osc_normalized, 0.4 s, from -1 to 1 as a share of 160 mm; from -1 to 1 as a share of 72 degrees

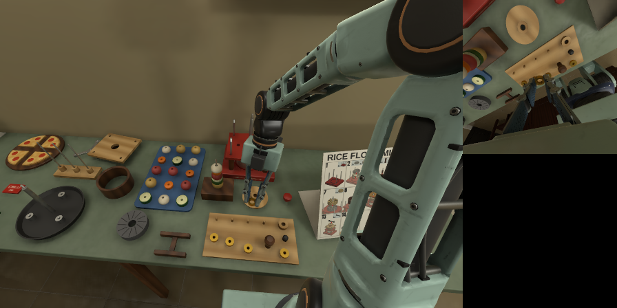R 346 101 165, -29 9 -95, -31 -95 1, 21. Base. Head 4 46. Camera 0 141 706, 69 5 -72, 7 -100 0

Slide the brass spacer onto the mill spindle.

[0.353, 0.005, 0.638, -0.001, 0.002, -0.344, 0.83, 0.000, 0.000, 0.000, 0.000, 0.000]
